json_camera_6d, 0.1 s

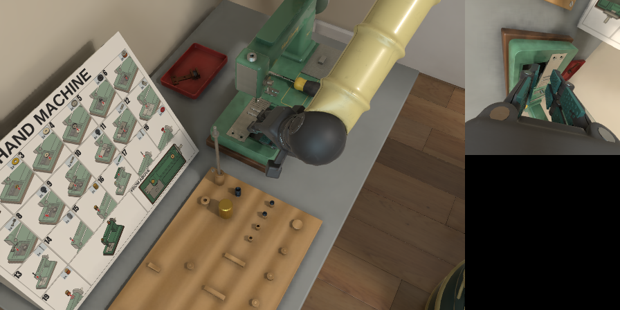R 65 -54 953, -27 -12 95, -72 -64 -28, 23. Base. Camera 840, -1 -57 -82
{"arm": {"position": [0.065, -0.054, 0.953], "rotation": [-0.641, 0.762, -0.091, -0.717, -0.637, -0.284], "gripper": 0.023}, "base": [0.000, 0.000, 0.000]}

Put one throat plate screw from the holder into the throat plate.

{"arm": {"position": [0.074, -0.041, 0.933], "rotation": [-0.395, 0.905, -0.160, -0.863, -0.425, -0.274], "gripper": 0.024}, "base": [0.000, 0.000, 0.001]}
